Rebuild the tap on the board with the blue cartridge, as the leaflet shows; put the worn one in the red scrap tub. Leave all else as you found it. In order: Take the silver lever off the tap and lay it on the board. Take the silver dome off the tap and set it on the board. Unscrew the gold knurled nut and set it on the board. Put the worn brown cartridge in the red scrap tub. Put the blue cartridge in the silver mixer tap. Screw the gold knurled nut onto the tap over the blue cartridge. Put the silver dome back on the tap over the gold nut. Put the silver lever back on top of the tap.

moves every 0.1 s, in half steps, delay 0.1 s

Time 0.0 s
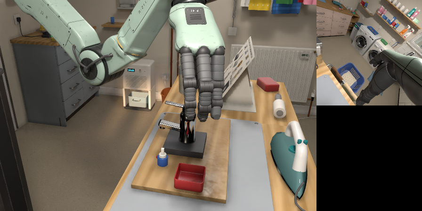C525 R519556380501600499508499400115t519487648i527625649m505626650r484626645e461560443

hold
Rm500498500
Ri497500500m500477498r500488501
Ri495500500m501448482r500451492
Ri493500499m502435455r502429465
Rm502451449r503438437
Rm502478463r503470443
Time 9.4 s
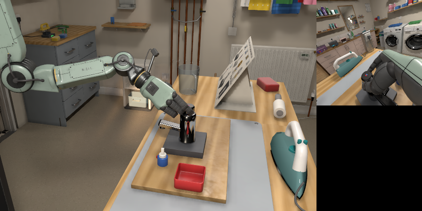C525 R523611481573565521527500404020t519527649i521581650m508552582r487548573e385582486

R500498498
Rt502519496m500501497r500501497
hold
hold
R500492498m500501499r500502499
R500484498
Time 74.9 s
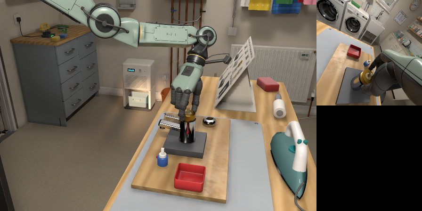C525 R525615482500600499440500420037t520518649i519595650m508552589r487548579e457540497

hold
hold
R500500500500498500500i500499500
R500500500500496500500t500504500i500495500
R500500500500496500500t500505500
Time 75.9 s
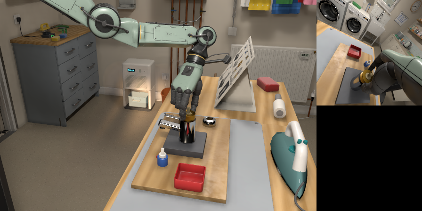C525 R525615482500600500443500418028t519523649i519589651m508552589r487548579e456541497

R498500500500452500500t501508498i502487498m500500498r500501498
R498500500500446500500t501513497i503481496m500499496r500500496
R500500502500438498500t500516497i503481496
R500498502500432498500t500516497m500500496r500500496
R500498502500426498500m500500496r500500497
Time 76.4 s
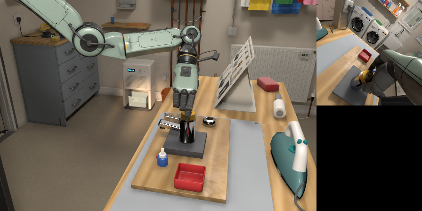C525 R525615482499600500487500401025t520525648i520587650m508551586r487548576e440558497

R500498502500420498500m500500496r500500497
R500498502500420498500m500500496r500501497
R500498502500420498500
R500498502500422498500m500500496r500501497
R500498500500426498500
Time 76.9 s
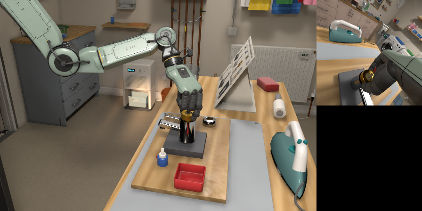C525 R525615482499600500557500418025t520525648i520587650m508552580r487549572e420572492

R500498502502432498500m500501497r500501497
R500498502502434498500
R500498502502436500500
R500498500502438500500m500502499r500501499
R500498500502438498500
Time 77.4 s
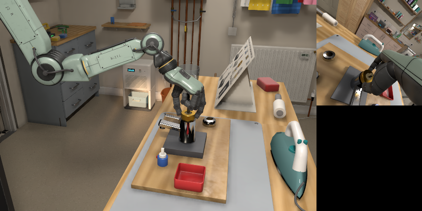C525 R525615482499600499596501471026t519525648i519587650m508553577r487550568e411576485

R500498500502438498500
R500498500502438500500
R500498500502438500500
R500498500502436500500
R500498500500434500500
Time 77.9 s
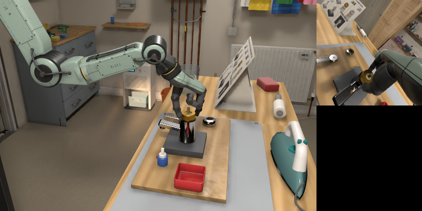C525 R525615482500600500595500530027t519525648i520587650m508554576r487551567e414575479

R500498502500432500500
R500498502502428500500
R500500500502424502500
R500500500500422502500
R500498500500424500500
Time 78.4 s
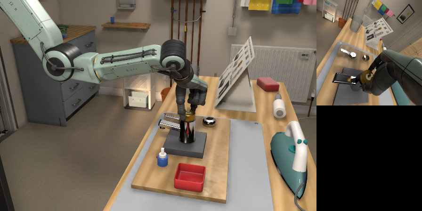C525 R525615482500600500555500583027t519524648i520586650m508554576r487551567e429566473

R500498500500428500500t503517497
R500498500500436502500
R500498500500444502500
R500498500498450502500
R500498500498458502500
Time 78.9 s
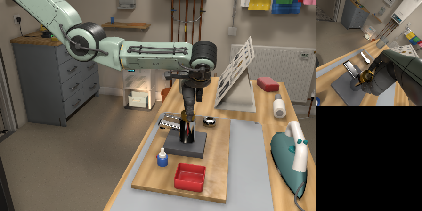C525 R525615482500600500489500599027t520524649i520586650m508554576r487551567e451546469

R498492500500476500500
R498490500
R498494500
R500496500
hold
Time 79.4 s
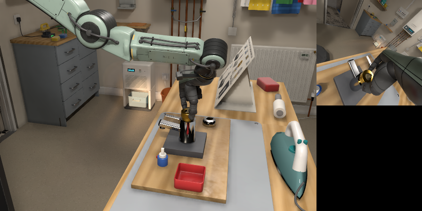C525 R525614482500600500473500596027t521524649i520586650m508554576r487551567e455542469

hold
hold
hold
R498498498
hold
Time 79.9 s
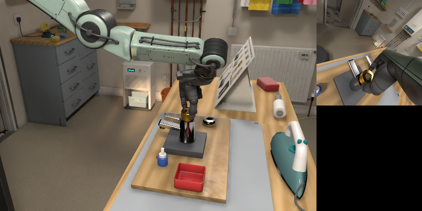C525 R525613482500600500474500596027t521524649i520586650m508554576r487551567e455542469

Rt500517497
hold
hold
R500482500
R500464500
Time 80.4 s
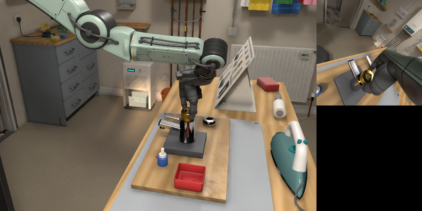C525 R525613482500600500474500596027t520524649i520586650m508554576r487551567e454542469

R498452500
R500448498500502502500
R511456483500518502500
R524472466500536500500
R529504454500548500500
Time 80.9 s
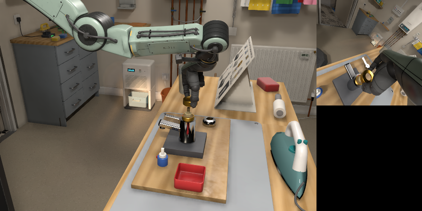C525 R527601480500600500483500599027t520524649i520586650m508554576r487551567e453544468

R531530450500554500500
R527540456500558500500
R524540466500562498500
R520544471500564498500
R520548469498564498500
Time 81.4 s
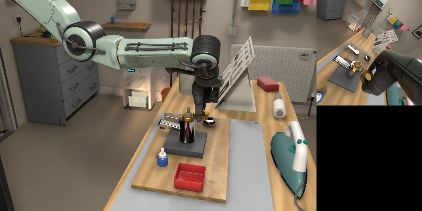C525 R534609468499600501537500593027t520524649i520586650m508554576r487551567e447549463

R522552464498562498500
R524556464500562498500
R526558464498564498500
R524558464498564498500
R524556466498562496500
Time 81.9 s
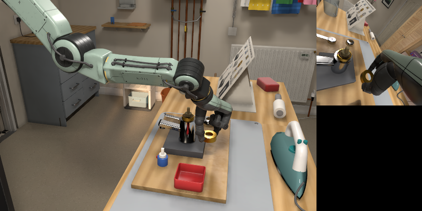C525 R541624458499600501584501555027t520524649i520586650m508554576r487551567e438558463

R522554466498562496500
R518550473498556498500
R515546479498546498500
R511538487496526498500
R506532494
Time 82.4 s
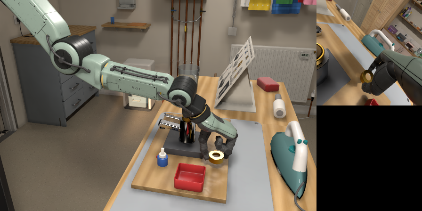C525 R546638450499600501600500508027t520524649i520586650m508554576r487551567e436560466

R502526498
R498524500
R498514500
hold
hold
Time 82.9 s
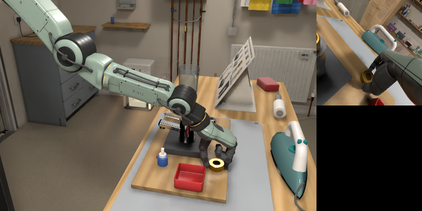C525 R546644450500600500600500507027t520524649i520586650m508554576r487551567e438558466

hold
hold
R502500502t503517497
R502502502
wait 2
Rt501513498i501488498
R500500500t500504499i500496499
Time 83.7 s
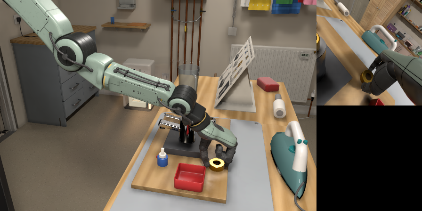C525 R546644450500600500600500507027t521524649i520586650m508554576r487551567e439558466

Rt500499500i500501500
hold
Rt500499500
Rt500499500i500501500
R498496500t500497500i500503500
R498490500t500493500i500508500m500499504r500499503
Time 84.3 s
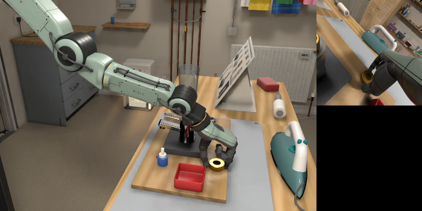C525 R546644450500600500600500507031t520522649i520589650m508554576r487551567e438558466

R500478500t499492500i500511500m500498508r500498507
R500464500502500500500t499495500i500507500m500498509r500497508
R494448502506504500500m500499508r500498508
R486436507512506499500i500499500m499500506r500499505
R475430514526512496500r500500504
